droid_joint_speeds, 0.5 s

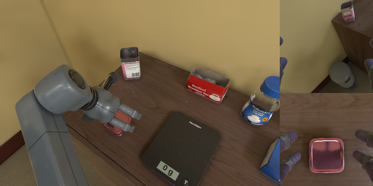R joints 31 19 -58 109 14 -95 150, 628 5 48, 45 0 -89, 0 -100 0, 103, tips 22 -61 176, 22 61 176, -22 61 176, -22 -61 176. L joints -39 39 57 119 -80 62 -163, 514 460 285, 81 -38 -44, -56 -71 -42, 151, tips 22 88 176, 22 -88 176, -22 -88 176, -22 88 176. Torso joints 680. Camera 414 -279 548, 49 42 -76, 59 -80 -7

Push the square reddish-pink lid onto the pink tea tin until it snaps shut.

[-0.04, 0.00, -0.02, -0.05, -0.03, 0.08, 0.01, 0.33, 0.000, -0.001, -0.002, 0.000, -0.001, 0.000, 0.000, -0.001, 0.000, 0.000, 0.003, 0.000, 0.00, 0.00, 0.00, 0.00, 0.00, 0.00, 0.00, 0.00, 0.000, 0.000, 0.000, 0.000, 0.000, 0.000, 0.000, 0.000, 0.000, 0.000, 0.000, 0.000, 0.001]
